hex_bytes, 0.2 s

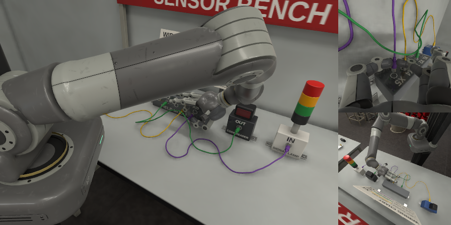R 98 521 736, -59 71 38, -59 -71 39, 7, tips 0 -17 157, 30 100 174, 0 14 160, -30 108 170. Base. Camera 568, 2 56 83, 100 -3 0

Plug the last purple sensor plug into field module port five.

7A17FE7FA7F1806808FFF800800800800800800800800800800800800800800800
